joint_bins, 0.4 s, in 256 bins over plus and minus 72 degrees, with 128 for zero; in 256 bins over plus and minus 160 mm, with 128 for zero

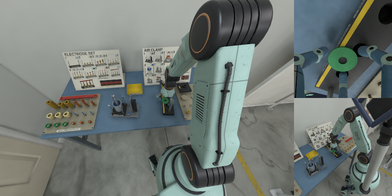R joints 17 22 123 5 29 95, 371 -122 899, 0 0 -100, -44 -90 0, 65, tips 0 -40 147, 35 20 146, -35 20 147. Torso joints 280. Base. Head -24 54. Camera 39 180 1520, 53 -24 -81, -41 -91 0

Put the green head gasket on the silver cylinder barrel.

128 128 128 128 128 128 103 128 133 128 125 126 128 132 125 128 128 128 128 128 128 128
